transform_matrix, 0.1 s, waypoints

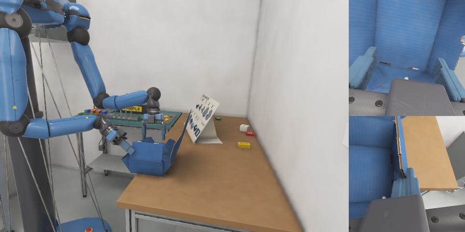R 451 -84 107, 81 -31 -50, -9 -90 42, 2. L 521 75 121, 5 -19 -98, -99 9 -6, 93. Base. Camera 706 -943 507, -8 96 -25, 100 9 3
right matrix: 0.584 -0.087 0.807 0.451 0.297 -0.902 -0.312 -0.084 0.755 0.422 -0.501 0.107; gripper: 0.002
left matrix: -0.098 -0.994 0.045 0.521 -0.977 0.088 -0.194 0.075 0.188 -0.063 -0.980 0.121; gripper: 0.093
base: 0.000 0.000 0.000

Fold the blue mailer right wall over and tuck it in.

right matrix: 0.586 -0.084 0.806 0.451 0.295 -0.904 -0.309 -0.084 0.755 0.419 -0.505 0.105; gripper: 0.000
left matrix: -0.096 -0.993 0.062 0.519 -0.992 0.090 -0.088 0.113 0.082 -0.070 -0.994 0.132
